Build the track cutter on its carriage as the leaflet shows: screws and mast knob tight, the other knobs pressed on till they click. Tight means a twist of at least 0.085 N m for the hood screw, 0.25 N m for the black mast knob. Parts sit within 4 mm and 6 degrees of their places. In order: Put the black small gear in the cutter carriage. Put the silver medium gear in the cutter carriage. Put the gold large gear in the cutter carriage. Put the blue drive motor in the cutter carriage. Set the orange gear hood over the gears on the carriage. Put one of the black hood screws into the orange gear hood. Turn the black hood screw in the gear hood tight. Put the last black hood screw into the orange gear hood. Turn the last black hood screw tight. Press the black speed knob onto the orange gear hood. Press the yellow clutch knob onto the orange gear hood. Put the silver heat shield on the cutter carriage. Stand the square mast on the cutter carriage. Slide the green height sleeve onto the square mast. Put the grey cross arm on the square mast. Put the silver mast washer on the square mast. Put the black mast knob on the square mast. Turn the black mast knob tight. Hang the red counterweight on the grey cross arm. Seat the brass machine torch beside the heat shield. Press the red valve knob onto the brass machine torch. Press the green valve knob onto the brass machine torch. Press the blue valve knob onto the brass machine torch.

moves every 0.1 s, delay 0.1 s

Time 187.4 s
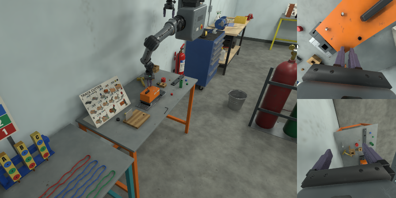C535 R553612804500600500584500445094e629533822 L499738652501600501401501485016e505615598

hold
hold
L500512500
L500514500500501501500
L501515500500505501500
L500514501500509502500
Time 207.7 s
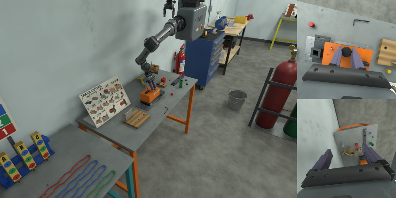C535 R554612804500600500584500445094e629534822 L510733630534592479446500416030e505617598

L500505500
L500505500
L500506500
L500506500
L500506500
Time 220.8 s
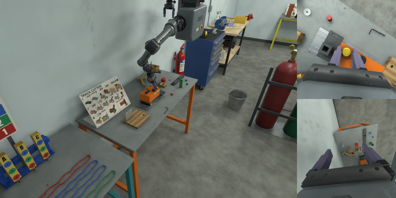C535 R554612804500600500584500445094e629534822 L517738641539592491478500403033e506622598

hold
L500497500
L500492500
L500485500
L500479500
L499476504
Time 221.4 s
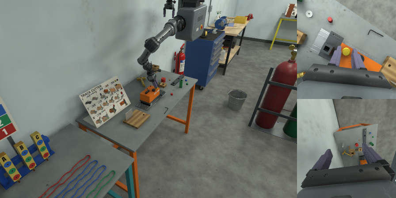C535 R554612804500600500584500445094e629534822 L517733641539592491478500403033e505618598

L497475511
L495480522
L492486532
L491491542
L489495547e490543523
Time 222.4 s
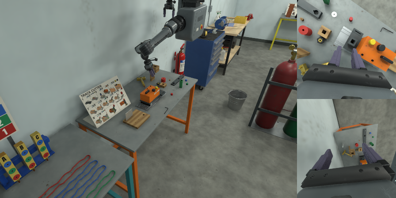C535 R554612804501600500584499445094e629534822 L509720676539592491478500403033e491631617

L487496553e470502546
L487495552e474502548
L488496547e479500544
L490497542e483497540
L492497531e488495530
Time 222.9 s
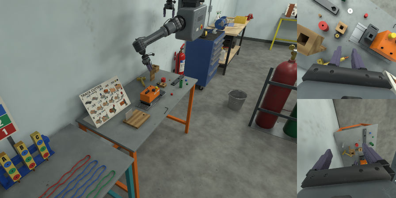C535 R554612804501600500584500445094e629534822 L503718701539592491478500403033e480632637

L495498520e492494519
L498499509e496496509
L499500503
hold
L500500500
hold
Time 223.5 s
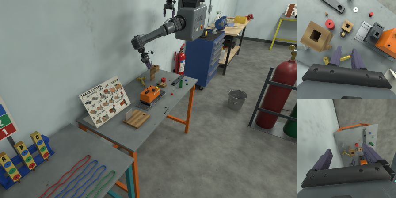C535 R554612804500600500584500445094e629534822 L501718708539592491478500403033e476630647

R500503500 L500503500
R500509500e500509500 L500509500e500509499
R500517500e500518499 L501517500e500517499
R500523500e500522500 L501523499e500522499
R500525500e499522502 L500525500e501523500
R500524500e499521502 L500524500e501522501
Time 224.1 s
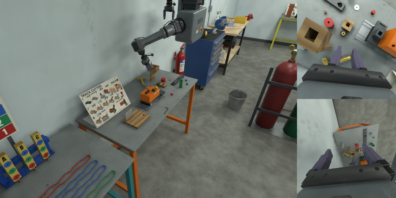C535 R553619804500600500584500445094e629540822 L502725708539592491478500403033e476636647

R500520500e500520500 L500520500e500520500
R500519500e501520500 L499519500e500519499
R500519500e500520500 L499519500e500519499
R500519500e500520500 L500519500e500519500
R500518500e501519499 L500518500e500519499
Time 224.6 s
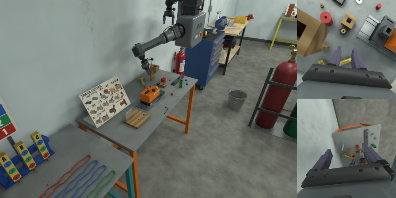C535 R554631804500600500584500445094e629551822 L501737708539592491478500403033e476648648

R500514500e502518497 L500514500e499517499
Re501511498 Le499510499
L500501500
hold
hold
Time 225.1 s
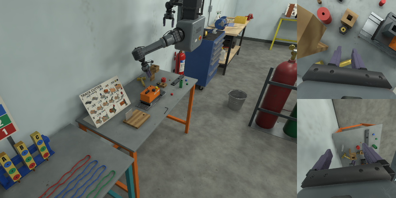C535 R553636804500600500584500445094e629558822 L501742708539592491478500403033e476654647

hold
L498500494501502500500
L496499487502505500500e499490491
L493499474502510501500e498481484
L489498463503514502500e499475477
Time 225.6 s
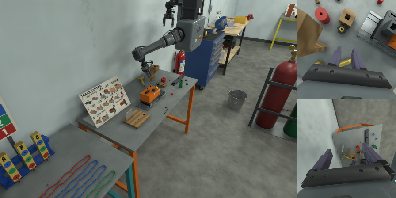C535 R554636804500600500584500445094e629558822 L500742704538592491472502404033e475650643

L486497453504517502500e502469469
L484496447505519501500e506469466
L483496445505520501500e512475462
L483496446504520502487e517482461
L483496446504520502500
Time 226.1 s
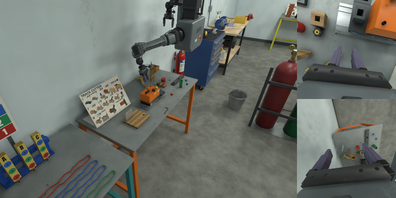C535 R553636804500600500584500445094e629559822 L492740680532594487444508417033e478638628

L483497446505520502500
L484497445505520502500
L484497445504520503500
L483496447504520503500
L484496447504520502500
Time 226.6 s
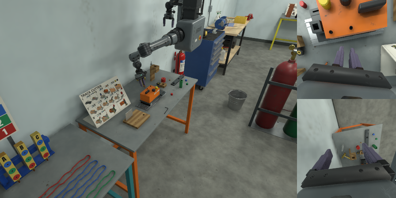C535 R554636804500600500584500445094e629559822 L483738650523596485417511445020e493631606

L484496446504521502500
L483497446505521502500
L483496446505520502500
L483496446505520503500e530494483
L484496447505520503500e526496486
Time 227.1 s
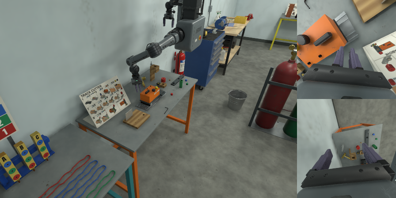C535 R553636804500600500584500445094e629559822 L472736618513598488402511485020e514625591

L484496447504520502500e521497489
L483496447504521502500
L484496447505521502500
L484495447505520502500
L484495447504520503500
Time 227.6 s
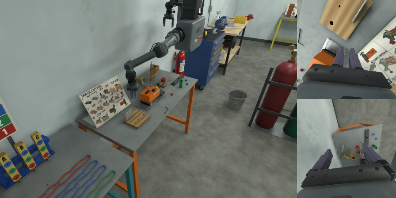C535 R554636804500600500584499445094e629559822 L463734589506600494403507524020e521623587

L484497451504519503500
L486499456504517502500
L489505467503514502500
L493510477502509501500
L497514488500505501500
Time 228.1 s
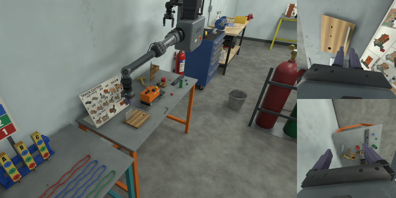C535 R553636804500600500584500445094e629559822 L456733567501600500414501551020e516624590

L499516496
L501513500500500500500
L500507501
L500503500
hold
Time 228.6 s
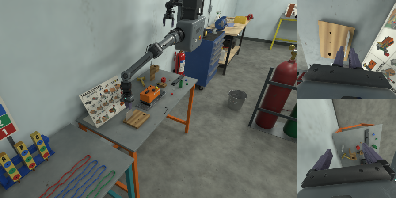C535 R554636804500600500584500445094e629559822 L456740564501600501416500555020e511626592

hold
hold
L500503500
L499507500
L499512500
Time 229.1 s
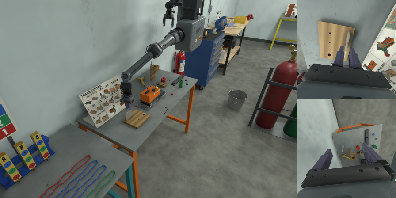C535 R554636804500600500584500445094e629559822 L455741564501600501416500554020e511627592

L499516500
L499518500
L499517500
L500513500
L500508500
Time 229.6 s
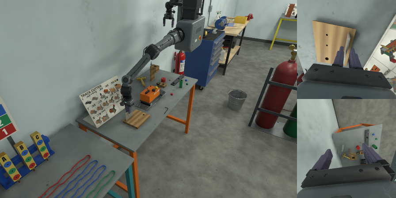C535 R554636804500600500584500445094e629559822 L455750564501600501416500554020e506630596

hold
hold
L499500500500501500480
hold
hold
hold
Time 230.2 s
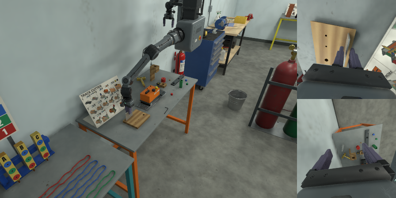C535 R553636804500600500584500445094e629559822 L455751564501600501417501555020e504631597

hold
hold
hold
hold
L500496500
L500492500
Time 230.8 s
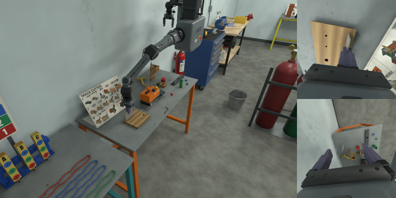C535 R554636804500600500584500445094e629559822 L455751564501600501417501555004e504631597

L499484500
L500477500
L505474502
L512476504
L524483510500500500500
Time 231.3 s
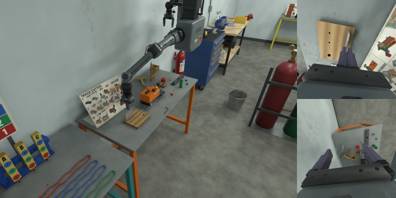C535 R553636804500600500584500445094e629559822 L456741564501600500417500555005e510627592

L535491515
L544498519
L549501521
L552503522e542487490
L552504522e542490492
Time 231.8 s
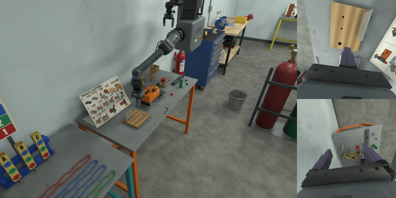C535 R553636804500600500584500445094e629559822 L478737573501600500417501555000e530617584

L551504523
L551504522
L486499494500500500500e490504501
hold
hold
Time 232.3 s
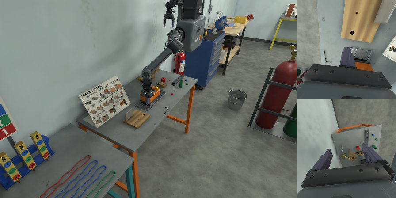C535 R554636804501600500584499445094e629558822 L490739579500600500417500555000e544613582

hold
hold
L492499497
L487499494500500500520
L478499490
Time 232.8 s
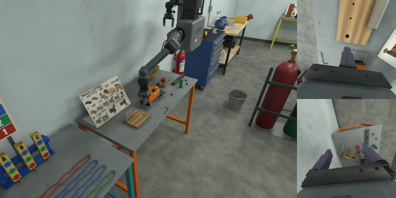C535 R554636804500600500584500445094e629558822 L488738577500600500417500555000e541614582

L467498486
L457497482
L453497480
L454498481
L460499483
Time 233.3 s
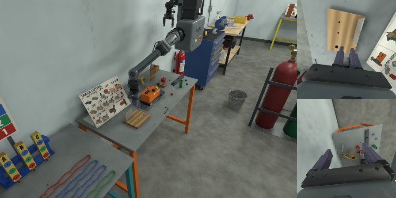C535 R553636804500600500584500445094e629558822 L467737569501600500417500555020e525619586

L470502487
L481504491
L491506495
L497506498
L500505500
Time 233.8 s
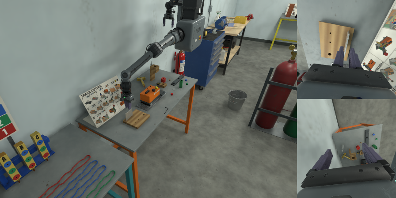C535 R553636804500600500584500445094e629558822 L455739563501600500417501555020e511625592

L500503500
L500502500
hold
hold
hold
L500502500
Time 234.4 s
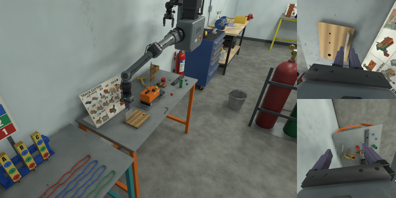C535 R554636804500600500584500445094e629558822 L455740564501600500417501555020e510626593

L500506500
L500513500
L500517500
L500519500500501500500
L500517499
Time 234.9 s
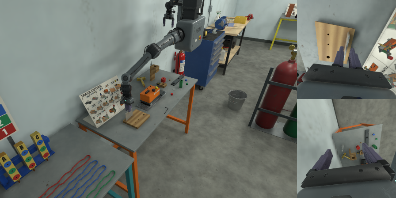C535 R554636804500600500584500445094e629558822 L455747563501600500417501556020e506629595

L501513500
L501508500
L500503500
hold
L500500500500500500480
L500500500
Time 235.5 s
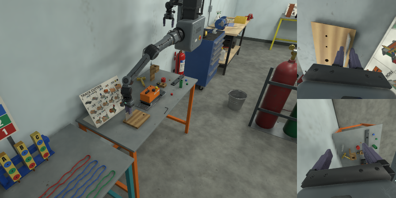C535 R554636804500600500584500445094e629558822 L455751563501600500417501556020e505631596

hold
hold
hold
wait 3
L500498500
L500496500
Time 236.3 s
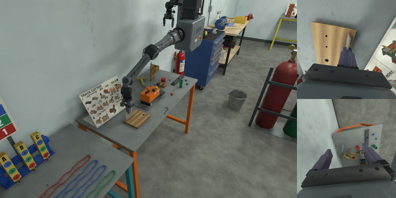C535 R554636804500600500584500445094e629558822 L455751564501600500417501556004e505631597

L500492499
L500488499
L500487500
L500487500
L499490500
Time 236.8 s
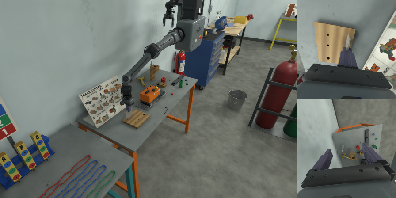C535 R554636804500600500584500445094e629558822 L455746564501600500417501556004e507628595

L499493499
hold
hold
hold
R500499500
R500497500e500496500 L500496500e501497499
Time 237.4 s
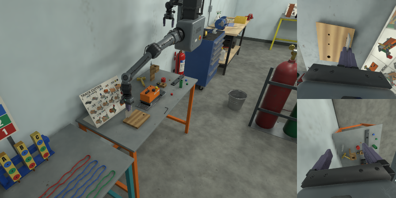C535 R554636804500600500584499445094e629558822 L455744563501600500417501556004e508627594

R500492500e500491501 L500491500e501491499
R499486500e499485501 L499485500e500485500
R499481500e500481500 L500481500e500481500
R500477500e501479498 L499476500e502478499
R500476500e501479498 L500475500e503478498
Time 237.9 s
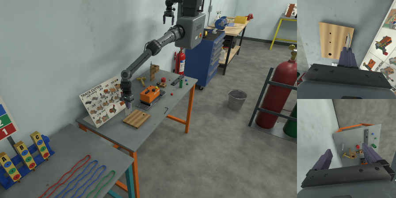C535 R553627804500600500584500445094e629550821 L455735563501600500417501556004e509619594

R500478500e500480499 L500477500e502480499
R500480499e500480500 L500479500e501480500
R500480499e500480500 L500480500e500480500
R500480500e500480500 L499479500e501480500
R500481500e500480500 L499480500e500480500
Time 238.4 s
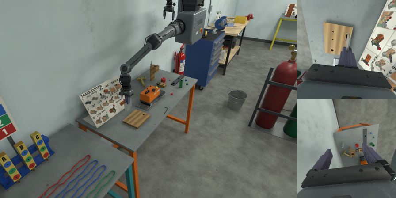C535 R553617804500600500584500445094e629541821 L455725563501600500417501556004e509610593

R500481500e500480500 L499480499e500480500
R500480500e500480500 L500479500e501479499
R500481500e500480500 L500480500e501480500
R500481500e500480500 L500481500e500480500
R500480500e500480500 L499479500e501479500
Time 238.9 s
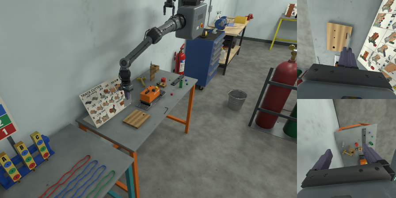C535 R554606804500600500584499445094e630530821 L455714563501600500417501556004e509599593

R500480500e500480500 L500479500e501479500
R500481500e500480501 L500480500e500480500
R500480500e500480501 L500480500e500480500
R500480500e500480500 L500479500e500479500
R500483500e499481501 L500482499e499480500
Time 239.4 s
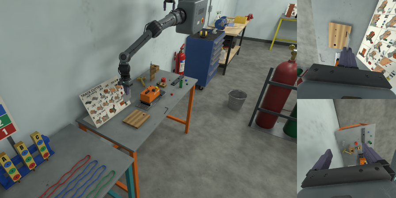C535 R554595804500600500584500445094e630519821 L455702564501600500417501556004e509588593

R500488500e498484503 L500487500e497484502
R499494500e499491502 L499493500e498491501
Re500497500
hold
hold
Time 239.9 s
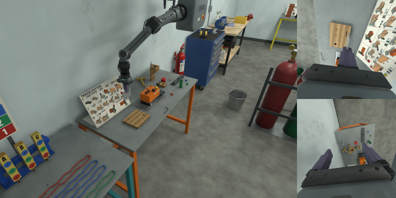C535 R553591804500600500584500445094e629512822 L455698563501600500417501556004e508582594

hold
B499499500
B496492500
L501499500 B490480500
R501499500 B483467500
B477457500
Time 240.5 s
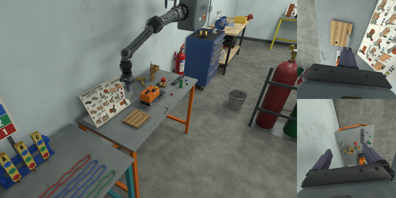C535 R559590808500600500584500445094e633512824 L460698567501600500417501556004e512582596

B473451500
B472449500
B473451500
R500500500 B476456500
B481465500
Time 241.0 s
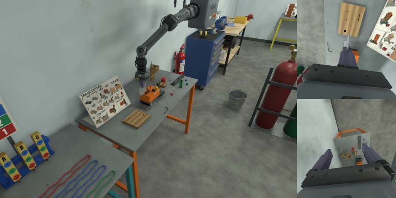C535 R586590822501600500584499445094e659512838 L488698581501600500417501556004e538581610

B488477500
B495490500
hold
hold
hold
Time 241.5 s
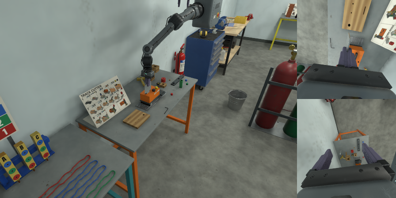C535 R594590826500600500584500445094e670512844 L496698586501600500417501556004e549581616

hold
hold
L503501505
L506502512
L512505522
L517507531
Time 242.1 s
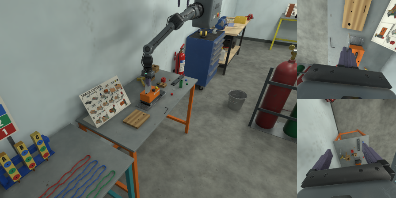C535 R594590826500600500584500445094e670512844 L497699588501600500417501556004e550581615

L522509540
L525511545
L527512547501499500500
L527512547e510499495
L526511547
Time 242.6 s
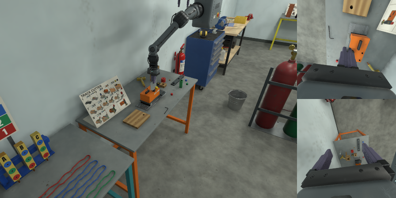C535 R594590826500600500584500445094e670512844 L509704610500600500417500555004e558576611

L525511549
L526512548
L527512547
L525513544
L522515540
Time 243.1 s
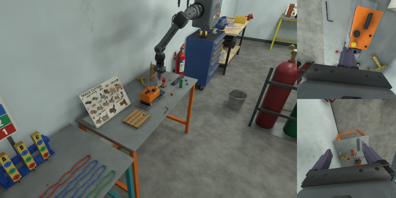C535 R594590826501600500584500445094e670512844 L524711636500600500416500555004e557578612

L518519531
L512524521
L506530510
L502533504
L501532501500499500500
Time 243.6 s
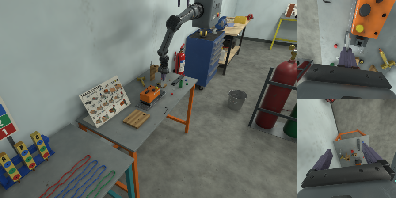C535 R594590826501600500584500445094e670512844 L533724651501600500416500555004e545586619

L501528499
L500520499
L499512500
hold
L500500500
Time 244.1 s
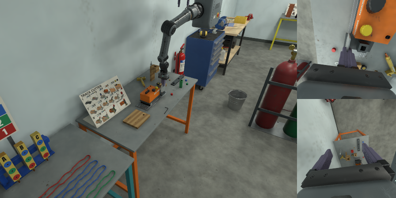C535 R594590826501600500584500445094e670512844 L533738651501600500416500554004e537596627

hold
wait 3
L499499499
hold
hold
hold
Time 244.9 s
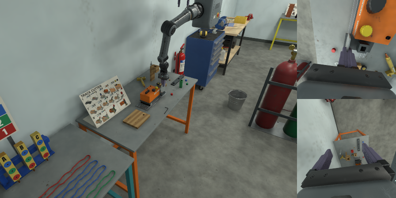C535 R594590826500600500584500445094e670512844 L533738651501600500416500554004e537596627

L500500500
L499502500
L499504500
L500504500e501505501
L500505500e502505500
L500505499e501506501
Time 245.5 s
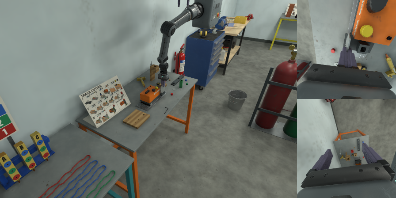C535 R594590826500600500584500445094e670512844 L532740651501600500416500554004e537598628

L499505500e500504501
L499504500
L500505500
L500505500
L500504500
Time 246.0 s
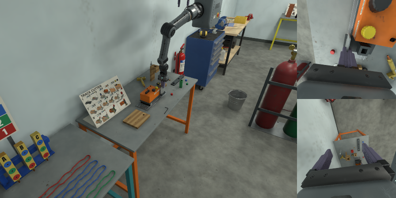C535 R594590826500600500584499445094e670512844 L532743651501600500416500554004e537600629

L499503500
L499503500
hold
L500501500500500501500
hold
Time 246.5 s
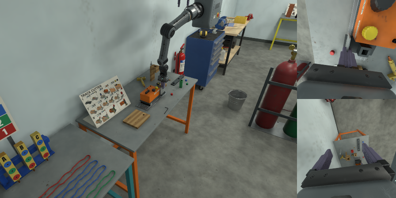C535 R594590826500600500584500445094e670512844 L532744651501600500416501554004e536601630

hold
L500499500500500500500
hold
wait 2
L500500500500500500514
L500500500500500500509
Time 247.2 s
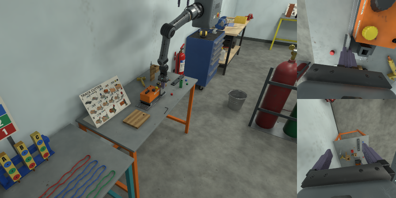C535 R594590826500600500584500445094e670512844 L532744651500600500416500554004e536601630

hold
hold
hold
hold
hold
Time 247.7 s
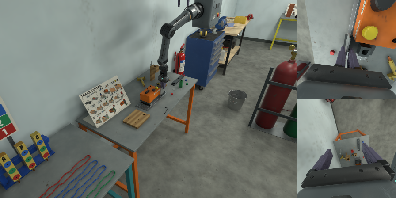C535 R594590826500600500584500445094e670512844 L532744651500600500416500554013e536601630

hold
hold
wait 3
L500497500
L500492500
L500482500
